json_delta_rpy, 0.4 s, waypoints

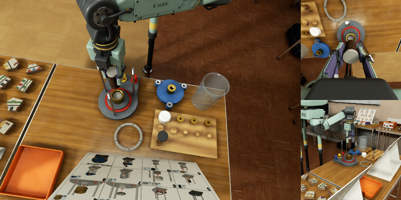R 582 24 979, 0 1 -100, -13 -99 -1, 37. Base. Camera 883 134 1457, -43 4 -90, -8 99 8

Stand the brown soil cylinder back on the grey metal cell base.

{"arm": {"position": {"x": 0.0, "y": -0.3, "z": -46.8}, "rotation": {"roll": -0.1, "pitch": 0.0, "yaw": 0.0}, "grip": 0.29}, "base": {"forward": -0.1, "left": 0.0, "turn_left": 0.0}}
